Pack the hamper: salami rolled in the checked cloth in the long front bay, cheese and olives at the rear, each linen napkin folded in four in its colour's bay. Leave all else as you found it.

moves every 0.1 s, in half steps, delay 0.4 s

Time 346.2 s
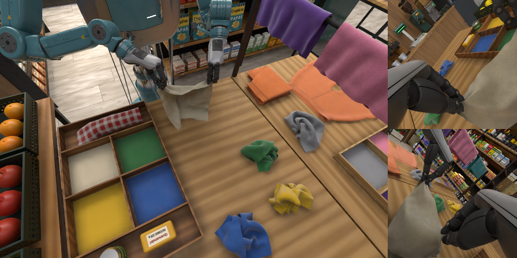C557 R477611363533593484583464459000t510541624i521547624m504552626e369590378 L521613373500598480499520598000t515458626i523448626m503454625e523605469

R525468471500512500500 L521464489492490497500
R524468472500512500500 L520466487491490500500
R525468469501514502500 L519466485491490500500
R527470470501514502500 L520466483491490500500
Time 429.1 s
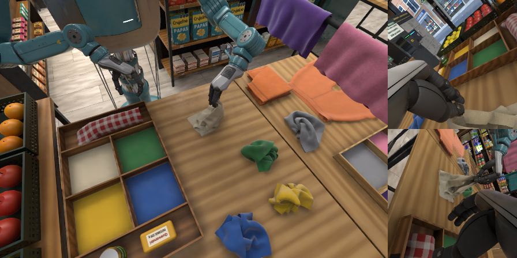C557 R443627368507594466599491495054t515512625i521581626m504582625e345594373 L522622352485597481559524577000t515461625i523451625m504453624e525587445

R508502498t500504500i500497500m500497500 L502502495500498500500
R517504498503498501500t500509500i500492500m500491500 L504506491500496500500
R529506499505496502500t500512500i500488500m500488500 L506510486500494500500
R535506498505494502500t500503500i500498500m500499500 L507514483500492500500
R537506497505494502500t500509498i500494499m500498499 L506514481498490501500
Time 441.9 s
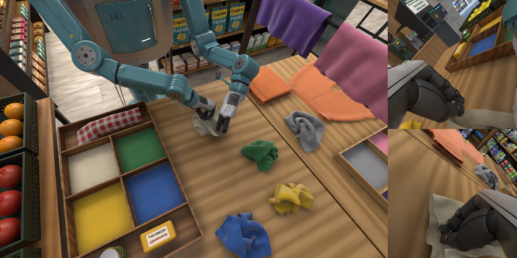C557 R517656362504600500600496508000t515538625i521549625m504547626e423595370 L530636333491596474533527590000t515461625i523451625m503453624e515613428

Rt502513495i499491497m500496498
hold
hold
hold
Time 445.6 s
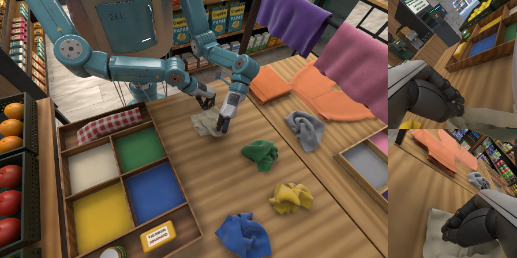C557 R516644367505600501600495505000t514544624i521551626m504549625e419586361 L530636333491596474533527590000t515461625i523451625m503453624e515613428

Rt502512495
Rt502508497i500493497m500498499
Rt502510497i499492497
Rt502512496i499491496m500497498
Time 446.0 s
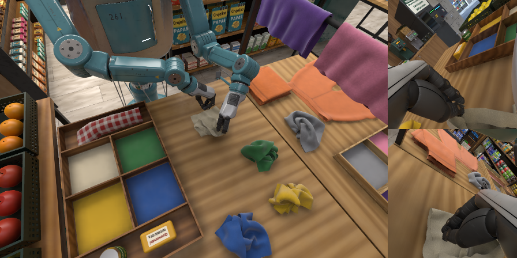C557 R516644367505600501600495505000t514544624i521551626m505549625e419586361 L530636333491596474533527590000t515461625i523451625m503453624e515613428

Rt502511496
Rt502509497i499492497m500498499
Rt502511496i499491497m500497499
hold
Rt502509497i499492497m500498499
Rt501506498i499494498m500499499
hold
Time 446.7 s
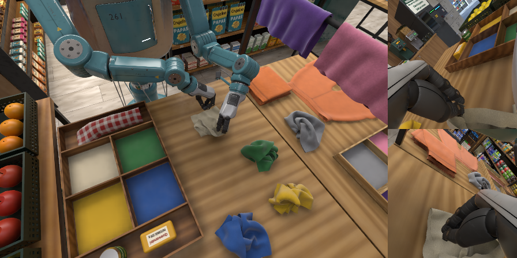C557 R516644367505600501600495505000t514544624i521552626m504549625e419586361 L530636333491596474533527590000t515461625i523451625m503453624e515613428

Rt502507497
Rt502506498
Rt502507497i499494497
Rt502509497i499493497m500498499
Rt502511497i499492497m500497499
Rt502514495i499489496m501496498
Rt502510496i499491496m501497498
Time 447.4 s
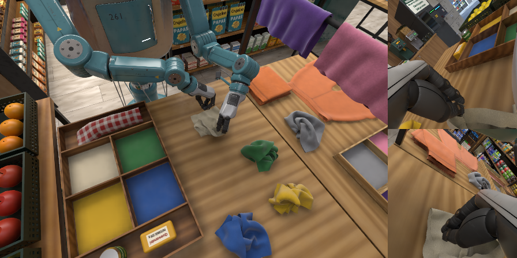C557 R516644367505600501600495505000t514544624i521551626m504549625e419586361 L530636333491596474533527590000t515461625i523451625m503453624e515613428

Rt502506498i499494498m500499499
Rt502508497i498493497m500498499
Rt502511496i498491497m500497499
Rt502510497i499492497
Rm500498499
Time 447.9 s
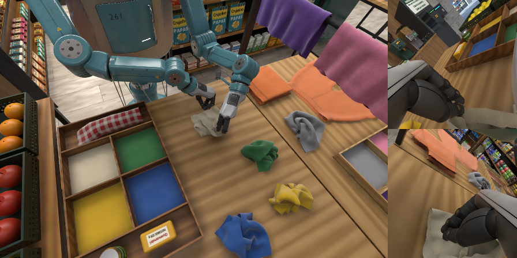C557 R516644367505600501600495505000t514544624i522552626m504550625e419586361 L530636333491596474533527590000t515461625i523451625m503453624e515613428

R505504497498502501500t502502499i500499499m500504500
R510510493499504503500t501488500i501512501m500515501
R513516491499504503500t502480500i500521501m500520502
R516520487500506504500t501479501i500521500m500514500
R516522487500506504500t500486500i499514499m500511500
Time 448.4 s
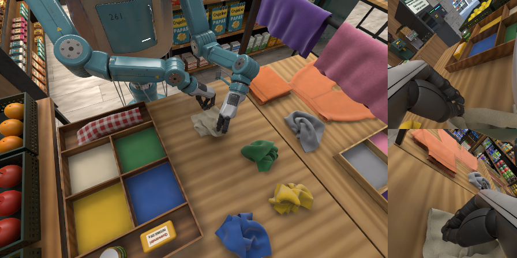C557 R516644367505600501600495505000t514544625i521550625m504549625e419586361 L530636333491596474533527590000t515461625i523451625m503453624e515613428

R515524490499504503500m500506499
R511526492499502503500
R510528493
R508524494
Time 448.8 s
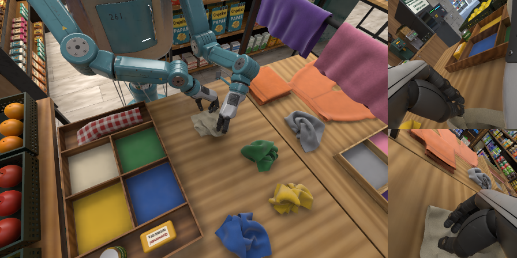C557 R519648364502600500600498501030t515524625i522570626m504568626e424586365 L530636333491596474533527590000t515461625i523451625m503453624e515613428

R504516495
R501508497
hold
hold
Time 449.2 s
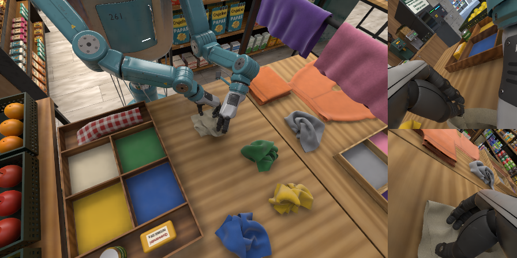C557 R521654362500600500600500500038t515520625i521573626m504573625e429588370 L530636333491596474533527590000t515461625i523451625m503453624e515613428

hold
hold
R500502500
R500504500
R500504500
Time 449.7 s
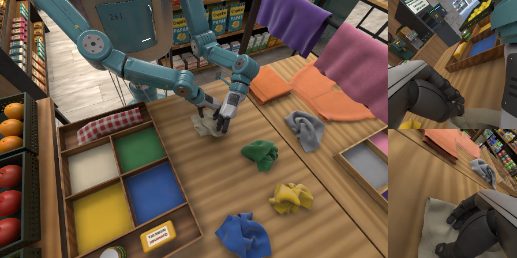C557 R522655362500600500600500500038t515520625i521573626m504573625e429588371 L530636333491596474533527590000t515461625i523451625m503453624e515613428

R500504500
R500504500
R500504500
R500504500
hold
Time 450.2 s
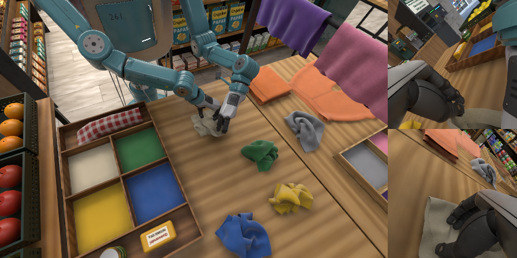C557 R522656362500600500600500500038t515520625i521573626m504573625e429588372 L530636333491596474533527590000t515461625i523451625m503453624e515613428

R500504500
R500506500
hold
R500506500
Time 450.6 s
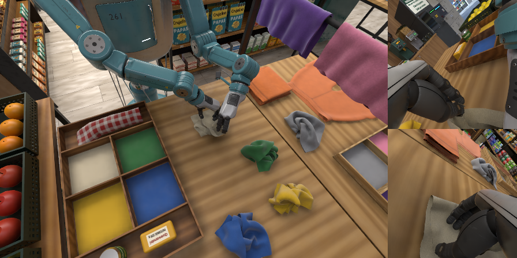C557 R522656362500600500600500500038t515520625i521573626m504573625e430588372 L530636333491596474533527590000t515461625i523451625m503453624e515613428

hold
Rm500501501
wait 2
Rt501501500i501500500
hold
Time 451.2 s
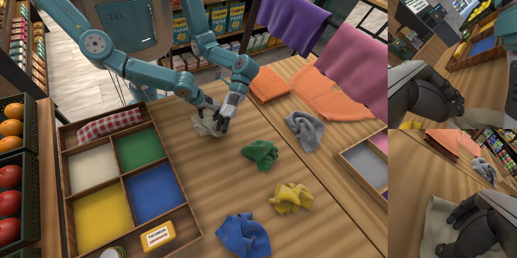C557 R522657362500600500600500500038t515520625i521573625m504573625e430588372 L530636333491596474533527590000t515461625i523451625m503453624e515613428

Rm500502501
hold
Ri499500500
hold
R498508501m500503501
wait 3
R500506500t500504500i500496500m500498501
Rt500506500i500495500m500495500
Ri500495500m500495500
Rt500505500i500495500m500495500
R498508501t500505500i500495500m500495500
Rt500505500i500495500m500495500
Rt500506500i500494500m500495500
